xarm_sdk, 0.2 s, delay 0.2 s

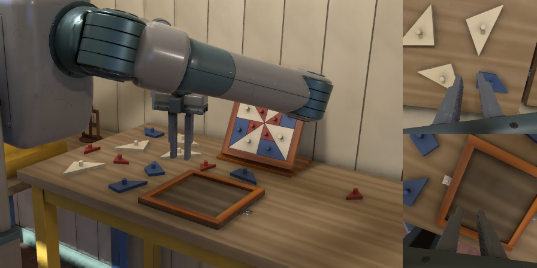R 436 -86 942, 0 -1 -100, 35 -94 1, 26. L 732 264 946, -1 0 -100, -35 94 0, 26. Base. Camera -541 -922 1423, 75 59 -31, 63 -78 3
right.set_servo_cartesian([436.3, -86.0, 942.3, 179.7, 0.2, 20.7])
right.set_gripper_position(176)
left.set_servo_cartesian([732.3, 263.8, 945.6, 180.0, -0.5, -159.3])
left.set_gripper_position(172)
base.move(0.0, 0.0, 0.0)

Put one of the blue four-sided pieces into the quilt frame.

right.set_servo_cartesian([392.7, 28.3, 889.7, 179.7, 0.0, 31.4])
left.set_servo_cartesian([754.6, 314.9, 889.2, 180.2, -0.1, -148.7])
base.move(-0.2, 0.2, 0.0)
